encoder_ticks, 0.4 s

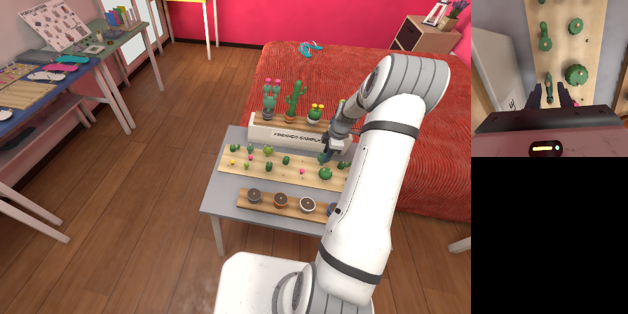R joints 13 45 94 0 41 -100, 626 -128 76, 0 0 -100, -100 5 0, 32. Torso joints 505. Base. Camera -1 162 752, 63 10 -77, 16 -99 0
2193,2556,3118,2046,2518,912,32,505,0,0,2048

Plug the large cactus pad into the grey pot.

2194,2577,3114,2046,2501,911,22,505,0,0,2048
